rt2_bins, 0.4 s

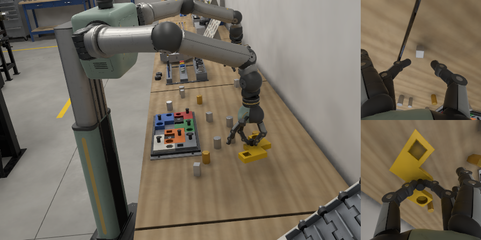R 648 -258 113, -1 0 -100, -97 22 1, 8, tips 0 -15 144, 23 79 144, 0 10 146, -23 80 145. L 538 609 105, 0 0 -100, 57 -82 0, 42, tips 0 31 145, 23 -103 129, 0 -29 146, -23 -103 129. Base. Camera 694 -1444 772, -23 88 -42, 97 21 -9

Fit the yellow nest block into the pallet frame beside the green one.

0 110 140 127 128 128 183 255 128 128 128 128 128 128 128 128 128 128 128 128 128 128 128 128 128 128 169 128 128 128 128 128 128 128 128 128 128 128 128 128 128 128
